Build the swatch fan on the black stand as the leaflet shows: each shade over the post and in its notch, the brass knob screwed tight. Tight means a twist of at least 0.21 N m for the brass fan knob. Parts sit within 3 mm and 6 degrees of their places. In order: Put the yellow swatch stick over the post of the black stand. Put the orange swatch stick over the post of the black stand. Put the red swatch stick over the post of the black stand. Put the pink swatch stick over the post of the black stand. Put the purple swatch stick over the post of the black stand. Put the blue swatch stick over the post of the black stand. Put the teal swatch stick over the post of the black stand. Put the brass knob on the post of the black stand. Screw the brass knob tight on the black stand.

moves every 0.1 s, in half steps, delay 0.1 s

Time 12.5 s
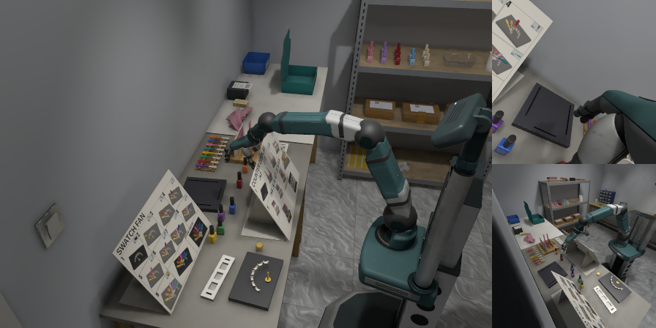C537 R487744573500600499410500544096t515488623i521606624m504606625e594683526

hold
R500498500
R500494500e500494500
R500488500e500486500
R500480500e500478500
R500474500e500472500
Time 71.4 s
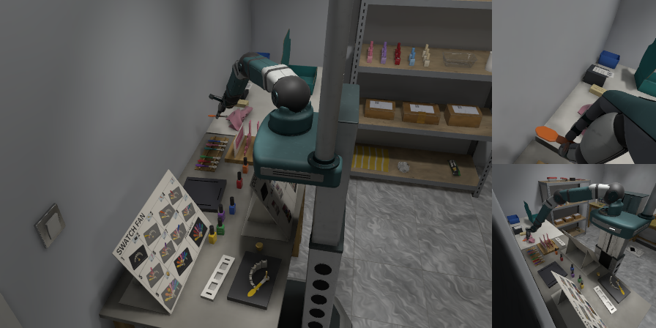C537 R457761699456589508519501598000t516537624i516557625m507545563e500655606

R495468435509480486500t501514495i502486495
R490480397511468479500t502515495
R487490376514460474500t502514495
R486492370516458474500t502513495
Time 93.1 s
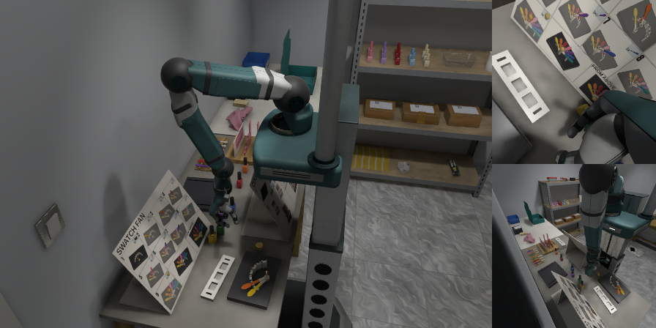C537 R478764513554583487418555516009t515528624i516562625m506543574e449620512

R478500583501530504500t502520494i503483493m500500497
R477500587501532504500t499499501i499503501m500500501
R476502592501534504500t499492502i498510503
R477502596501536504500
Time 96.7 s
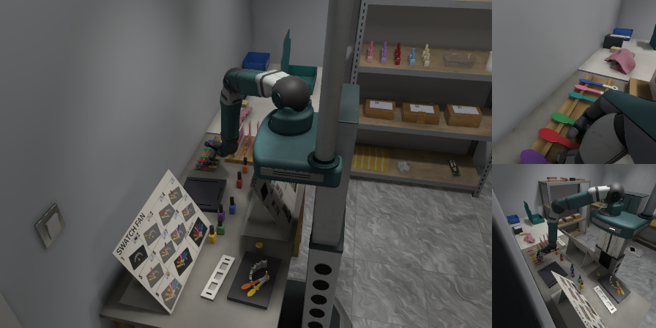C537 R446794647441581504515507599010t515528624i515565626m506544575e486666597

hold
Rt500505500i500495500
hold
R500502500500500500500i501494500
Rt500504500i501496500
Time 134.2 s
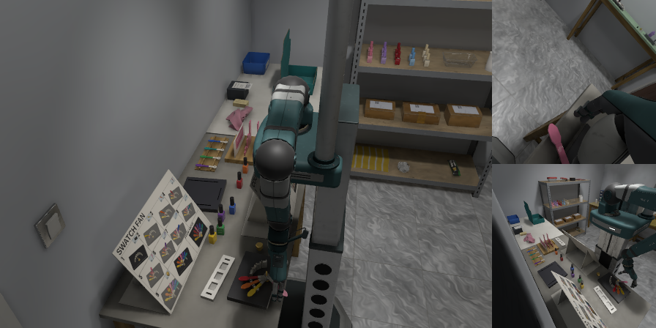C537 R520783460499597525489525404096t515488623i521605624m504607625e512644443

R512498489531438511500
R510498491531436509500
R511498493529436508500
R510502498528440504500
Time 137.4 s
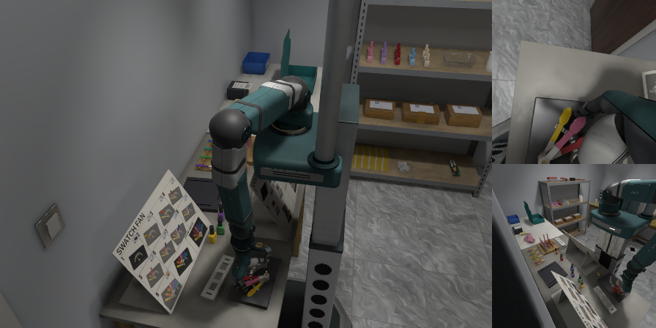C537 R499777464552580531431560459096t515488623i521606624m504606625e486629455

R486498538500578500500
R492500535500572500500
R498500533500564500500
R502500526500550500500
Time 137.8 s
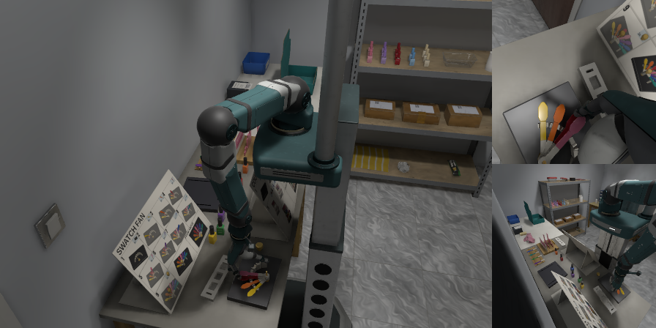C537 R497776470560580498420560502096t515488623i521606624m504606625e478630460

R502500518500534500500
R502500510500518500500
hold
hold
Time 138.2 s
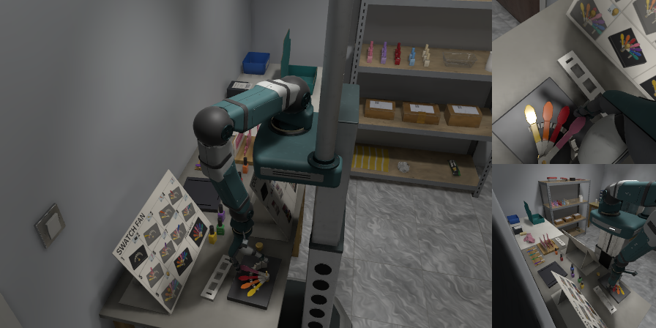C537 R497776473558580485423560520096t515488623i521606624m504606625e475632462

hold
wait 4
R500502502500506500500
R501506504500510500500
R501512504
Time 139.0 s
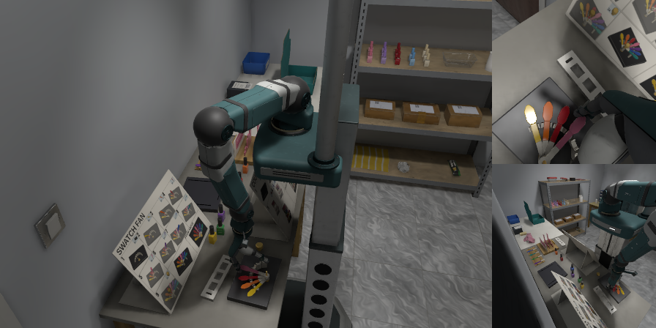C537 R497776473558580484423560521096t515488623i521606624m504606625e475632462

R499516502
R496518501
R494516501
R492508502
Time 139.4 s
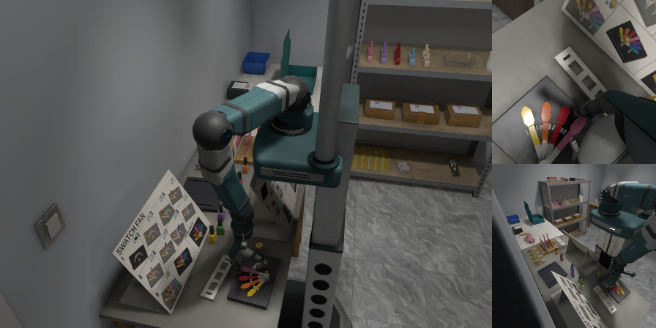C537 R497780474558580483424560523096t515488623i521606624m504606625e474635462

R487502505
R481500506
R477498507
R479488507
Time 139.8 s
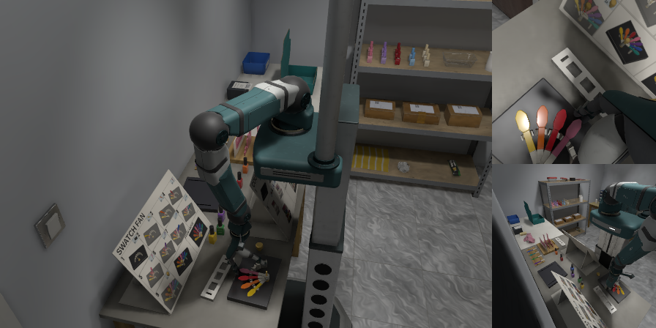C537 R494781474558580483424560523096t515488623i521606624m504606625e472636464

R483476506
R497462503
R508456498
R510470498
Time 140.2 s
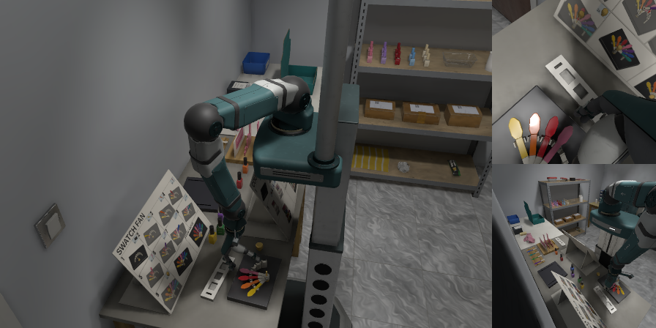C537 R491776476558580483424560523096t515488623i521606624m504606625e469631468

R504490499
hold
hold
hold
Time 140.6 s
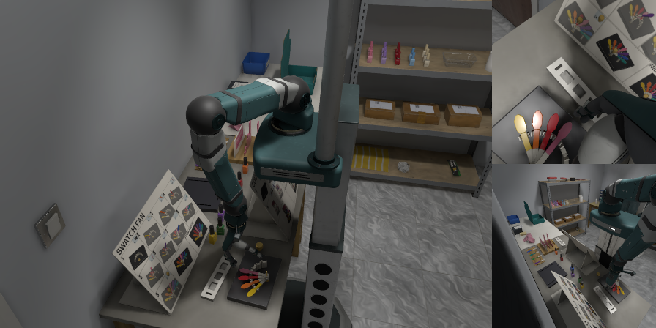C537 R492772475558580483424560523096t515488623i521606624m504606625e471627467

hold
hold
hold
hold
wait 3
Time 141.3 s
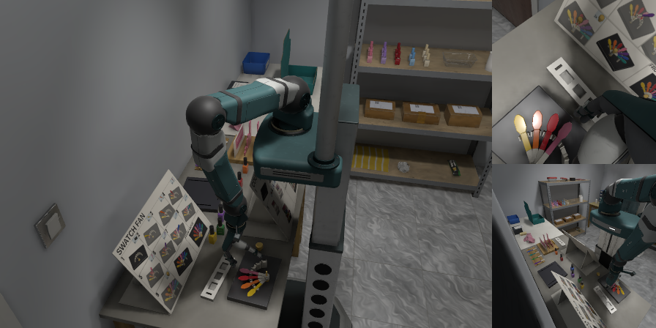C537 R492772475558580483424560523096t515488623i521606624m504606625e471627467

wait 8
Ri499500500m500496500
Ri497500500m500477497
Ri495500500m501450480
Rm502446457
Ri497500499m501466457
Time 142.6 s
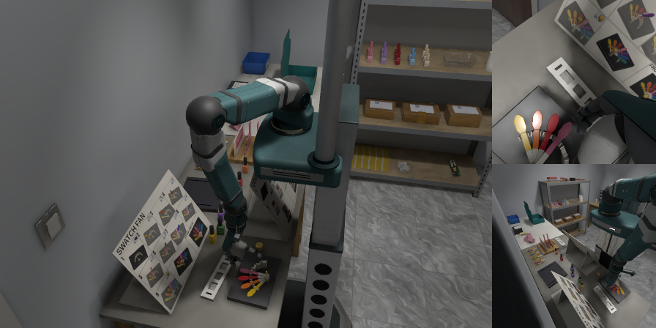C537 R492772475558580483424560523083t515488623i517605624m505566614e471627467

Ri498500500m501488474
hold
Rm501499495
hold
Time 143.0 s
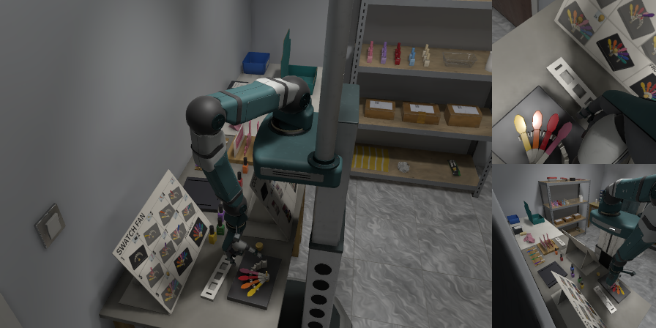C537 R492772475558580483424560523072t515488623i515606624m506544578e471627467

hold
hold
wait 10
R499496502t500502501i500499500
R495478514498504500500t500518502i500489502
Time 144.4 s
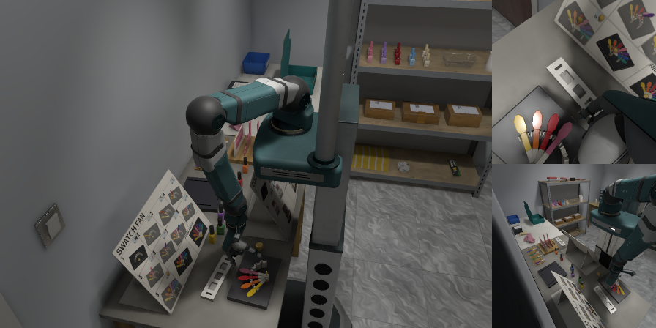C537 R492772475558580483424560523072t515488623i515605624m507544575e471627467

R491462531499508502500i500488501
R482468556499512502500i500486500
R476486573499518502500t500509500i500488500
R473496578499520502500t500511499i500487500
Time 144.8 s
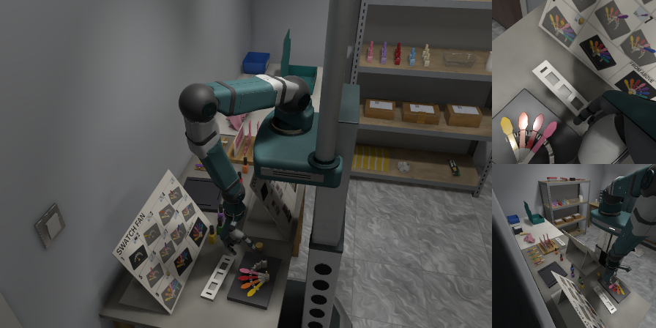C537 R489766483555580478424559528046t515505625i515589625m507544575e466622474

R475500578499520502500t500512499i500487500
R478500575499522504500t500511500i500488500
R480498574499522504500t500509500i500488500
R478496573500522502500t500508500i500490500
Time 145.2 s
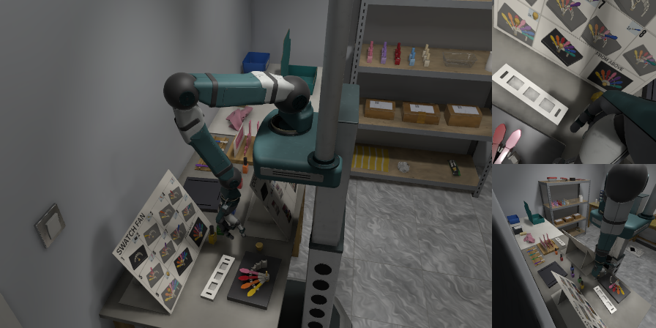C537 R483766499549582468428558539025t515519624i515574625m507544575e453624494

R480494572500522502500t500508500i500495500
R480494574500522502500t500501499i500496499
R478496575500522502500t501513497i502485496m500500497
R477496577501522504500t500504499i500496499m500500499
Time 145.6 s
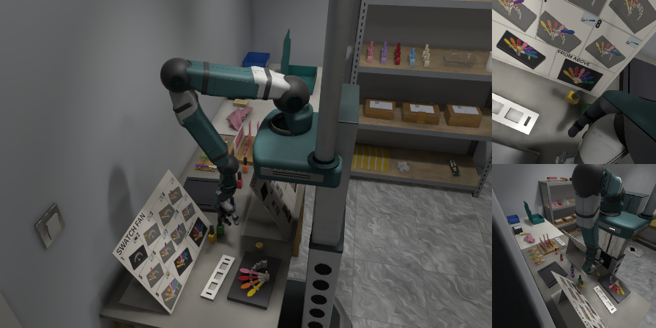C537 R479765515542582461435557551014t515526624i515565625m507544574e447623518

R477498579501522504500t501515496i502487496m500500498
R476500584500524502500t500498501i500503501m499500501
R474500590502526501500t501508498i501493498m500500499
R472500599503528503500t499492503i498511503m500500502
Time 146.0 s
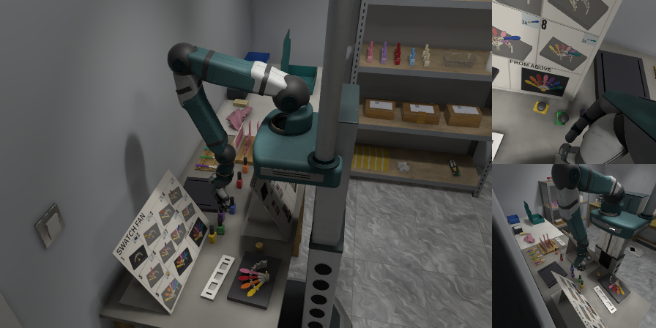C537 R473765531533583455444555562000t516535622i517556623m506544573e449621542

R471502605503530505500
R469504614504532507500
R468504620504534507500
R472506626506534509500
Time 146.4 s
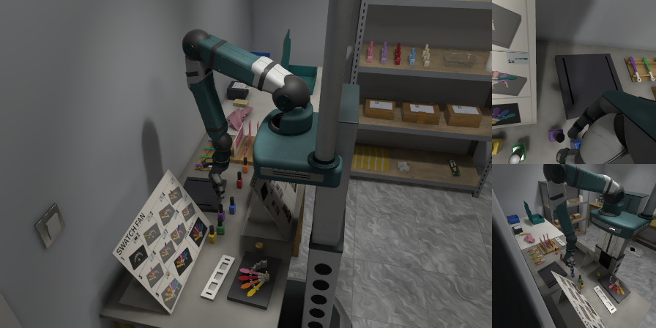C537 R466765554518585451458552575010t515529624i515565625m507544575e458619565

R472508628507534511500
R473510623509534512500
R473512621509534514500
R475514621515534519500
